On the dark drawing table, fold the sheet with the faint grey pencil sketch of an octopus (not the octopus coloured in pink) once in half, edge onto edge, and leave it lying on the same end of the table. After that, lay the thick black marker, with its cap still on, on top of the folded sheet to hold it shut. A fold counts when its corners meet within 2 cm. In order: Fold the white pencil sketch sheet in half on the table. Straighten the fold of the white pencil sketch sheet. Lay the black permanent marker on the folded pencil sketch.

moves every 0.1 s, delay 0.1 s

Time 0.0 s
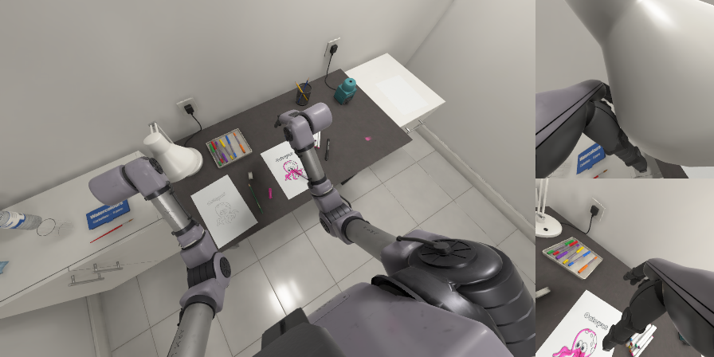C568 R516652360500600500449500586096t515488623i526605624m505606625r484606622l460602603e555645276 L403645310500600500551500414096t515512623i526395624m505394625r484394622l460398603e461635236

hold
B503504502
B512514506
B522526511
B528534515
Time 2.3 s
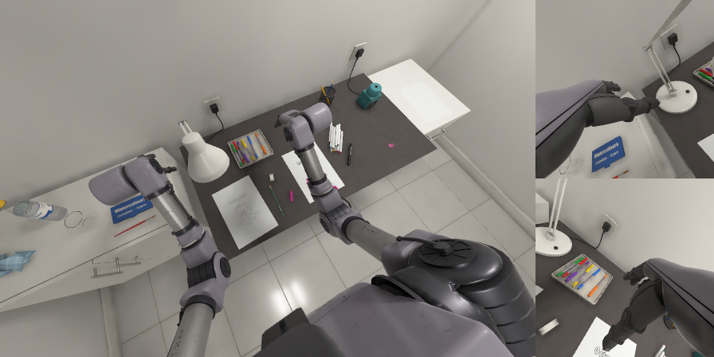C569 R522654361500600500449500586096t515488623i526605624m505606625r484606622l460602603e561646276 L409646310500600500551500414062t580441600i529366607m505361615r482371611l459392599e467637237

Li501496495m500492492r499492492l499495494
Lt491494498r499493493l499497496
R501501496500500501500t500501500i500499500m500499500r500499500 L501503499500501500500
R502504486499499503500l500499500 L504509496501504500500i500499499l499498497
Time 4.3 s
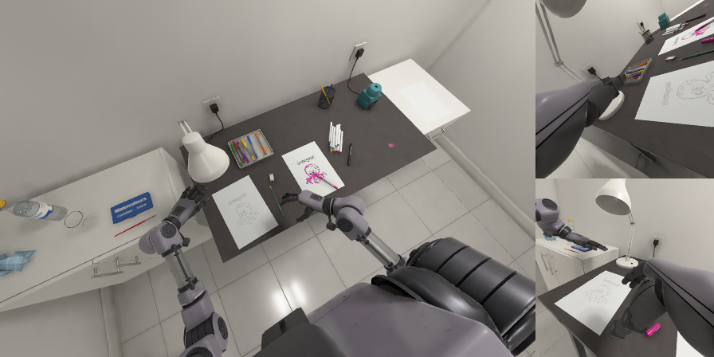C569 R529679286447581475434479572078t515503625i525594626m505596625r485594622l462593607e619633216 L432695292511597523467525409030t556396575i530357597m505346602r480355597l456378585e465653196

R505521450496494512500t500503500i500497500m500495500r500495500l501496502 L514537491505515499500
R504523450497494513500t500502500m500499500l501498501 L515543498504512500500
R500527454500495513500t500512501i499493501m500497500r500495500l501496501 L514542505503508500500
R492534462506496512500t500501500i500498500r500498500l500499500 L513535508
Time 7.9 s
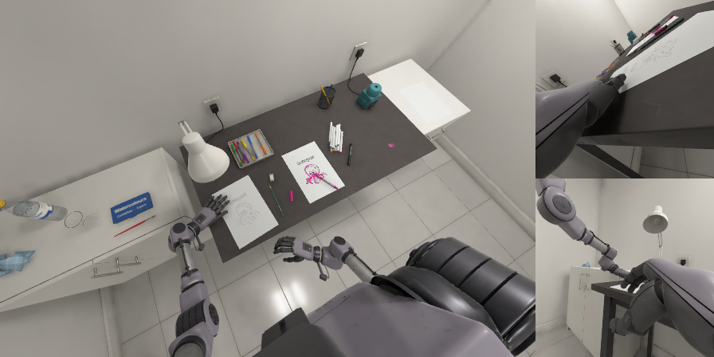C569 R520713247421558481442439553058t515511624i524583625m505583625r486584622l464584609e603638207 L442729291518594527447533422030t556396575i530357597m505346601r480355598l456378585e459650205

L500504500
L500506500499500500500
hold
L500503499m500504504
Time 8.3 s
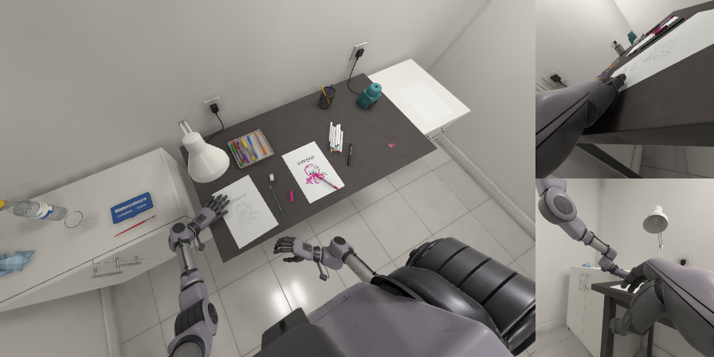C569 R519709243421558481442439554058t515511624i524583625m505583625r486584622l464584609e602635203 L441726288519594528447534423031t556396575i530355595m505345600r480354596l456378585e457646202

Li500502502m500505505r500502502
L501503498m500504505
L503504495i500502503m500505506r500502502
L506504491i500502503r500502502
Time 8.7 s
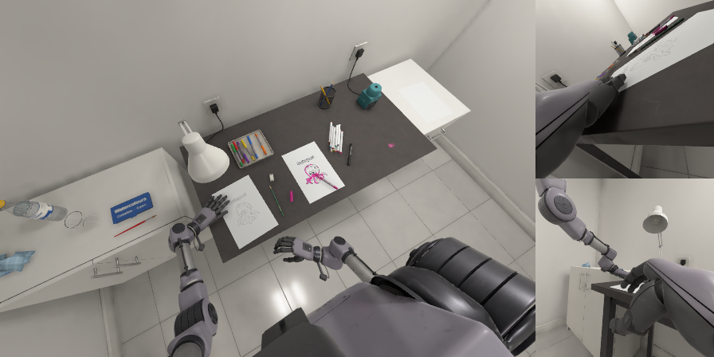C569 R519709243421558481442439553058t515511624i524583625m505583625r486584622l464584609e602635203 L441726288519594528447534423031t556396575i530356595m505345600r480354596l456378585e456647202

L511504486
L514505483i500503503r500503503
L515505481m500506506
L514505481
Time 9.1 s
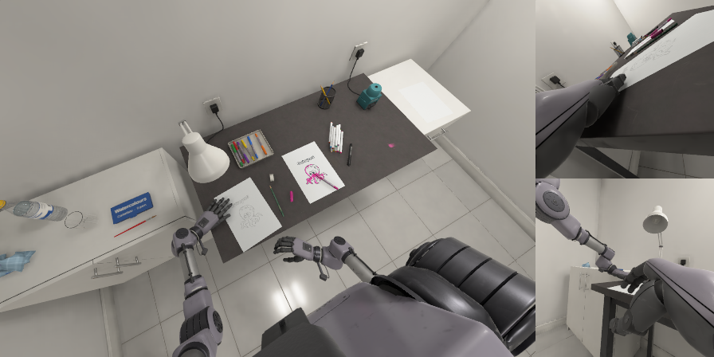C569 R519709243421558481442439553058t515511624i524583625m505583625r486584622l464584609e602635203 L445726284519594529447535422031t556396575i530356596m505345600r480355596l456378585e460648197

L514505480m500507507
L514505481r500502503
L511505484i500503503
L508505488r500503504
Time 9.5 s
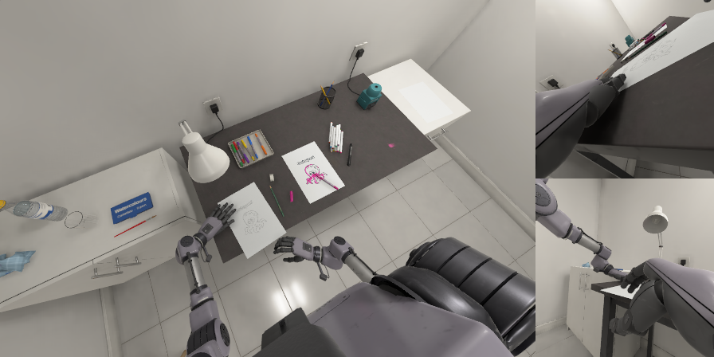C569 R519709243421558481442439553058t515511624i524583625m505583625r486584622l464584609e602635203 L450726277519594529448535422030t556396575i530356596m505346600r480355597l456378585e465650189

L505505492m500507508
Li500503504
Lm500508508
hold
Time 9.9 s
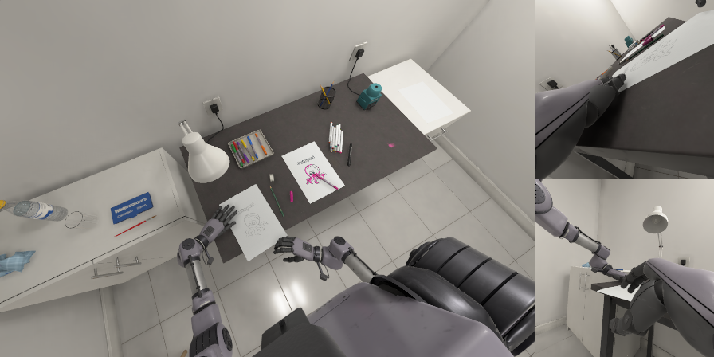C569 R519709243421558481442439553058t515511624i524583625m505583625r486584622l464584609e602635203 L452726276519594529448535422030t556396575i530356596m505346601r480355597l456378585e467650187

Li500504504m500508508
Lm500508509
hold
hold
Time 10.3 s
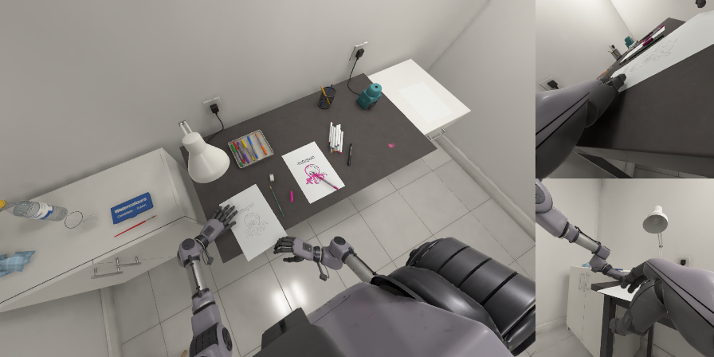C569 R519709243421558481442439553058t515511624i524583625m505583625r486584622l464584609e602635203 L452726276520594529448535423030t556396575i530357597m505346601r480355598l456378585e467650187

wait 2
R497501503 L501505496
R492502509500501500500
R486503515
R482504519500502500500i500499500m500499500r500499500l500499500 Li500503503
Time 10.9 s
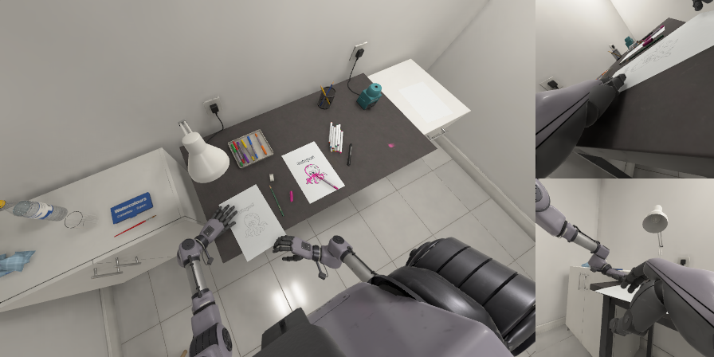C569 R517710245421558482442438554058t515511624i524583625m505583625r486584622l464584609e601636204 L452725276520594529448535423029t556396575i530357597m505346602r480356598l456378585e467650187

R481503522
R483503523t500502500i500498500m500498500r500498500l500498500
R484502524500501500500t500505500m500499500 Li500502503
R486501523t501509500i500496500m500498500r500495500l501496500 Lr500503502
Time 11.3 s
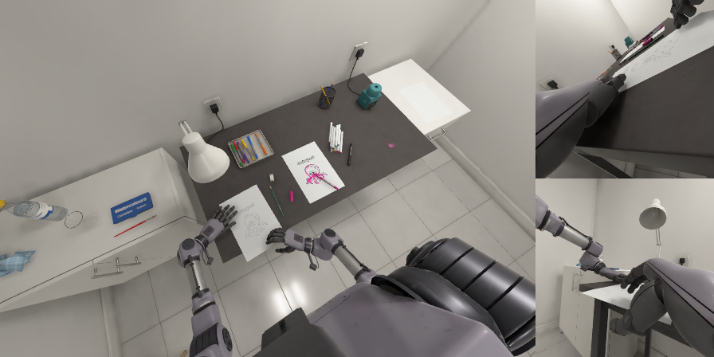C569 R510711254420558483443438555057t515511624i524582625m505583625r486583622l464583609e595640208 L452725276520594529448535423029t556396575i530357597m505346602r480356598l456378585e467650187

R492498514t500502500i500497500m500497500r500497500
R498497504t500501500i500498500m500499500r500495500l501495500
R502497497t500505500i500496500m500497500r501494500l501495500 Lm500508508r500502502
R502496497t500502500i500497500r500497500l501497500
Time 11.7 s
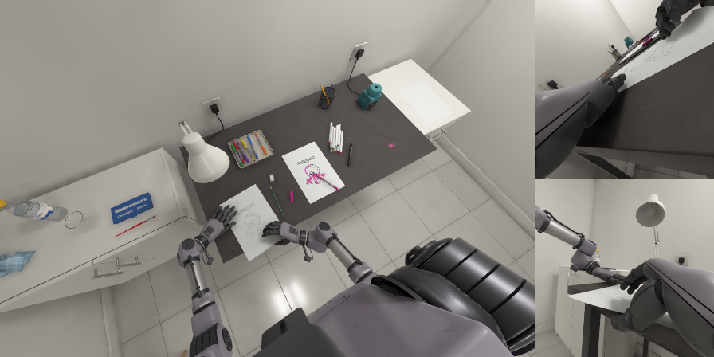C569 R506711261420558483444438555049t515516624i523579625m505580625r486579622l465579609e592642211 L452725276520594529447535423030t556396575i530357597m505346602r480356598l456378585e467650187

R502496498t500504500i500495500m500495500r500496500l501495500
R501497497t500503500i500495500m500494500r500495500l501495500 Li500502502m500509509
R501497497i500495500l501495500 Lr500501502
R501496497t500505500i499495500m500494500r500495500l501495500
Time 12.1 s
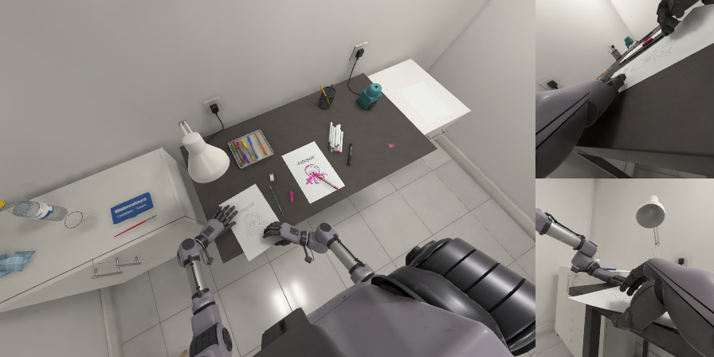C569 R506709260420558484444438555040t515520624i523574625m505575625r487573622l467573609e593641210 L452725276520594529447535423030t556396575i530357597m505346602r480356598l456378585e467650187

R502496498i499495500m500495500r500495500l501495500
R502497498t500505500i499495500m500494500r500495500l501495500
R502497498t500504500i499494500m500495500r500495500l501496500
R501497498t500505500i499494500m500494500r500495500l501496500
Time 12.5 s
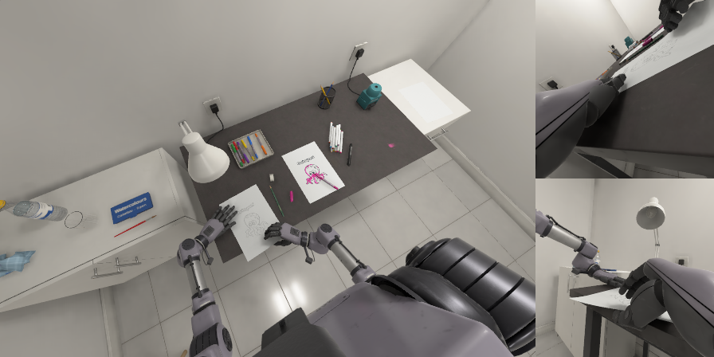C569 R507708259420558484444438555029t515525624i522568626m505569625r487567622l468567609e593641209 L452725276520594529447535423030t556396575i530357597m505346602r480356598l456378585e467650187

R501497498t500507500i499494500m500495500r500495500l501496500
R501497497t500504500i499494500m500495500r500495500l501496500
R502497497t500504500i499494500m500495500r500495500l501496500
Rt500504500i499494500m500495500r500495500l501496500
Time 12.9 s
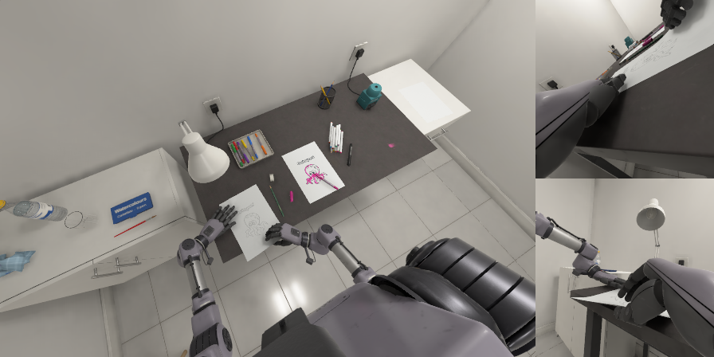C569 R507706259420558484444438555015t515531624i522561626m505562625r488561622l469562609e594640208 L452725276520594529447535423030t556396575i530357597m505346602r480356598l456378585e467650187

R502500498t500505500i499494500m500495500r500495500l501496500
R501500498t500505500i499493500m500495500r500495500l501496500 Lr500501501
R501500498t500505500i499493499m500495500r500494500l501495500
Rt500505500i499493499m500494500r501494500l501495500
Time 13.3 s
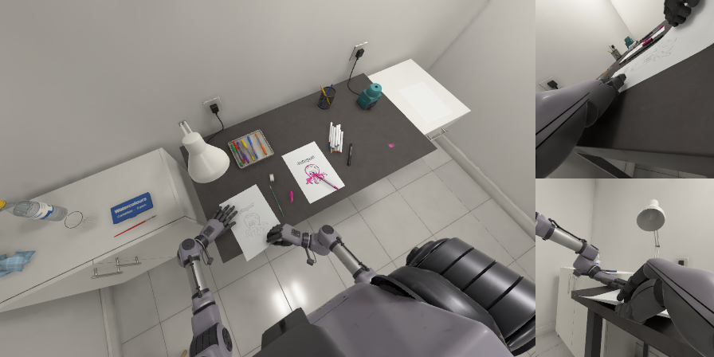C569 R507706258420558484444438555004t515536624i521553626m505556626r489555622l470557609e595640207 L452725276520594529447535423030t556396575i530357597m505346602r480356598l456378585e467650187

Rt500505500m500494500r501494500l501495500
Rt500506500m500494500l501495500
Rt500508499m500495499l501496500
Rt501508498i500496499m500498499
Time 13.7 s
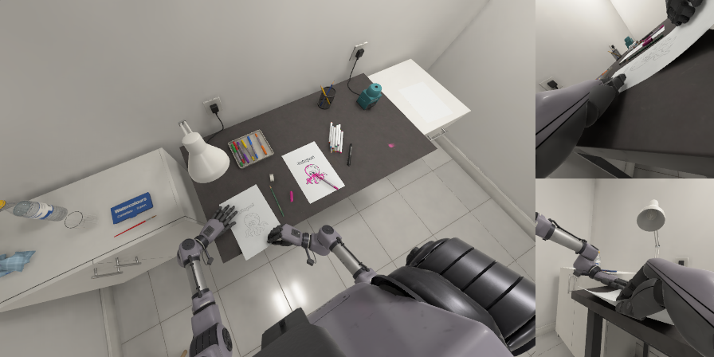C569 R507706258420558484444438555000t515538626i521549625m505550626r489549622l471551609e595640207 L452725276520594529447535423030t556396575i530357597m505346602r480356598l456378585e467650187

Rt502515495i499492497m500496497 Li500502502
Rt502520493i499489496m500494497
R501500498 Lm500509510
hold
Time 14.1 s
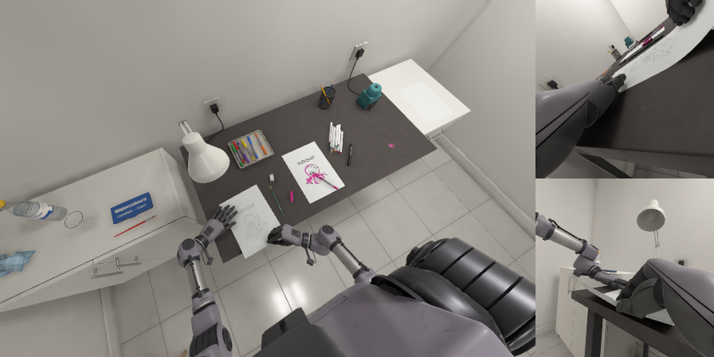C569 R507706258420558484444438555000t514539625i521550625m505550626r489548622l472548609e595640207 L452725276520594529447535423030t556396575i530357597m505346602r480356598l456378585e467650187

R502501498 Lr500500501
Lm500508508
hold
Rr500499499
